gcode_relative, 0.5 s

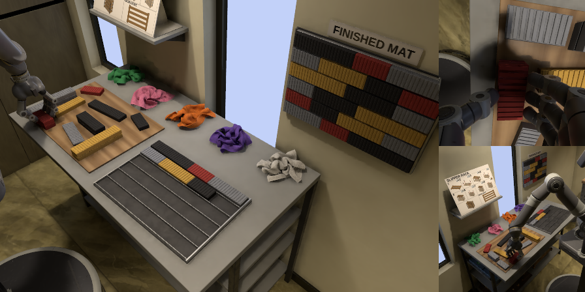R 345 430 60, 9 2 -100, 96 28 9, 39, tips 0 -32 175, 30 31 178, 0 30 178, -30 30 178. Base. Camera 292 -976 955, 42 62 -66, 83 -55 1

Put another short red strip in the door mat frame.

G91 G1 X19.5 Y-41.4 Z37.9 A0.4 B-0.3 C0.0 S23.6
M100 (thumb) 0.0 -1.0 0.4
M100 (index) 0.0 -0.8 -0.1
M100 (middle) 0.0 -0.9 -0.3
M100 (ring) 0.0 -0.6 0.5
